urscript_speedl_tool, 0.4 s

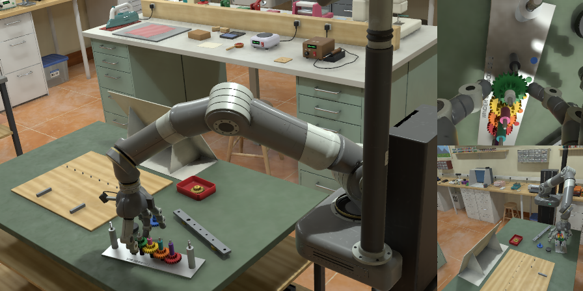R -312 981 1444, 1 100 1, 33 -1 94, 49, tips 0 -38 175, 30 99 175, 0 35 178, -30 94 176. Base. Camera 1042, -4 43 90, 100 8 0

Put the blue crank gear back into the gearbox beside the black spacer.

speedl(in_tool([0.003, 0.016, -0.127, 0.00, 0.00, 0.00]), a=5)
rq_move(150)
set_thumb([0.000, -0.011, 0.000])
set_index([0.000, 0.039, -0.024])
set_middle([0.000, 0.016, 0.000])
set_ring([0.000, 0.050, -0.027])
set_base([0.000, 0.000, 0.000])
